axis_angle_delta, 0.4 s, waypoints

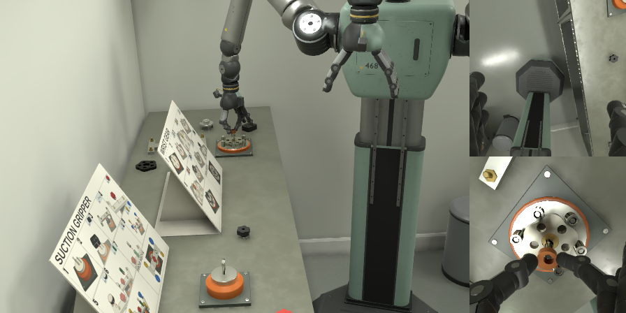R -109 -569 86, 0 0 -100, -90 44 0, 19, tips 0 -20 145, 23 88 141, 0 16 146, -23 84 143. L 482 -55 451, 0 0 -100, 0 -100 0, 126, tips 0 76 145, 23 -74 147, 0 -74 147, -23 -74 147. Base. Camera 1694 52 826, -86 -30 -41, -30 95 -5

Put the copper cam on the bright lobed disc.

right position: -0.1 0.1 -0.9; rotation: -0.60 0.24 -0.77 0.1; gripper: 0.4; thumb: 0.0 1.0 -0.3; index: 0.0 0.1 -0.1; middle: 0.0 -1.5 -0.5; ring: 0.0 0.5 -0.3
left position: 0.0 0.0 0.0
base: 0.0 0.0 0.0
